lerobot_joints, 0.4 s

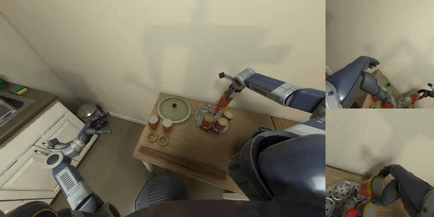R joints 73 91 -109 71 62 -51 62, 517 -580 217, -3 -3 -100, 66 -75 0, 63, tips 15 7 124, 24 85 125, 6 85 125, -10 43 56, -22 42 51. L joints 18 0 19 95 86 -80 3, 453 193 255, 17 -98 -7, -98 -17 0, 96, tips 15 12 123, 21 -106 124, 4 -106 125, -12 -107 121, -27 -103 103. Torso joints 689. Base. Camera 107 -20 743, 60 -14 -79, -23 -97 0
{"right_j1.pos": 73.0, "right_j2.pos": 90.9, "right_j3.pos": -109.3, "right_j4.pos": 71.4, "right_j5.pos": 61.8, "right_j6.pos": -51.3, "right_j7.pos": 62.4, "right_grip.pos": 66, "right_thumb_x.pos": 14.8, "right_thumb_y.pos": 6.8, "right_thumb_z.pos": 124.4, "right_index_x.pos": 23.8, "right_index_y.pos": 84.9, "right_index_z.pos": 125.4, "right_middle_x.pos": 6.4, "right_middle_y.pos": 85.5, "right_middle_z.pos": 125.4, "right_ring_x.pos": -9.8, "right_ring_y.pos": 42.9, "right_ring_z.pos": 55.7, "right_little_x.pos": -21.9, "right_little_y.pos": 41.6, "right_little_z.pos": 50.6, "left_j1.pos": 18.1, "left_j2.pos": 0.5, "left_j3.pos": 19.1, "left_j4.pos": 94.6, "left_j5.pos": 85.8, "left_j6.pos": -80.5, "left_j7.pos": 3.1, "left_grip.pos": 100, "left_thumb_x.pos": 15.0, "left_thumb_y.pos": 12.1, "left_thumb_z.pos": 123.0, "left_index_x.pos": 20.9, "left_index_y.pos": -105.8, "left_index_z.pos": 124.2, "left_middle_x.pos": 3.9, "left_middle_y.pos": -106.4, "left_middle_z.pos": 125.4, "left_ring_x.pos": -12.5, "left_ring_y.pos": -106.8, "left_ring_z.pos": 121.3, "left_little_x.pos": -27.5, "left_little_y.pos": -102.8, "left_little_z.pos": 103.1, "t1.pos": 689.3, "forward.pos": 0.0, "left.pos": 0.0, "turn_left.pos": 0.0}

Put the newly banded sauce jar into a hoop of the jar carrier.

{"right_j1.pos": 71.3, "right_j2.pos": 87.4, "right_j3.pos": -111.4, "right_j4.pos": 68.7, "right_j5.pos": 58.6, "right_j6.pos": -49.9, "right_j7.pos": 63.8, "right_grip.pos": 50, "right_thumb_x.pos": 16.3, "right_thumb_y.pos": 42.6, "right_thumb_z.pos": 117.6, "right_index_x.pos": 21.8, "right_index_y.pos": 67.1, "right_index_z.pos": 123.4, "right_middle_x.pos": 6.5, "right_middle_y.pos": 68.0, "right_middle_z.pos": 121.4, "right_ring_x.pos": -9.9, "right_ring_y.pos": 42.2, "right_ring_z.pos": 56.0, "right_little_x.pos": -21.4, "right_little_y.pos": 41.1, "right_little_z.pos": 51.1, "left_j1.pos": 18.2, "left_j2.pos": 0.5, "left_j3.pos": 19.1, "left_j4.pos": 95.0, "left_j5.pos": 85.7, "left_j6.pos": -80.6, "left_j7.pos": 3.5, "left_grip.pos": 100, "left_thumb_x.pos": 15.4, "left_thumb_y.pos": 11.8, "left_thumb_z.pos": 123.1, "left_index_x.pos": 20.7, "left_index_y.pos": -105.2, "left_index_z.pos": 124.2, "left_middle_x.pos": 4.0, "left_middle_y.pos": -105.7, "left_middle_z.pos": 125.2, "left_ring_x.pos": -12.5, "left_ring_y.pos": -107.3, "left_ring_z.pos": 121.2, "left_little_x.pos": -27.8, "left_little_y.pos": -104.1, "left_little_z.pos": 102.5, "t1.pos": 686.7, "forward.pos": 0.0, "left.pos": 0.0, "turn_left.pos": 0.0}
